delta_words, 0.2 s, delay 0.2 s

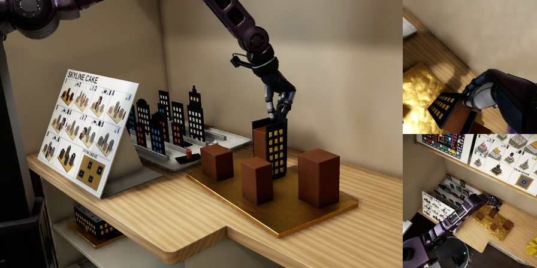R 161 327 1107, -15 95 -28, 85 27 46, 1, tips 12 32 105, 21 46 106, 5 45 105, -8 35 49, -18 35 45. Base. Camera 486, -2 31 95, 100 8 0

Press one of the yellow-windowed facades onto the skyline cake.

R left 1 down 7 tipaway 0 close 1t501507498i499497498m500496498r500499501l500500500 B500500500
